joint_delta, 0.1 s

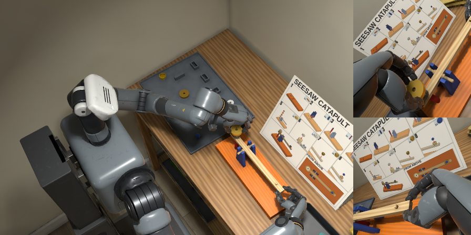R joints -10 52 11 103 106 -57 25, 509 -336 113, 2 93 -37, 97 -11 -23, 7, tips 17 29 123, 25 59 125, 6 45 63, -14 43 56. L joints 38 14 -46 115 17 -96 41, 508 -64 175, -1 2 -100, -91 42 2, 36, tips 16 -19 124, 26 -71 125, 6 -72 125, -14 -43 56. Torso joints 635. Camera -1 -751 1562, 21 52 -83, 85 -52 -11

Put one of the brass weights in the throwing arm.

R500500500500500499500493t504516496i499485495m500500500r500500500 L498501499500499502500485t501483497i499508498m500507498r500500500
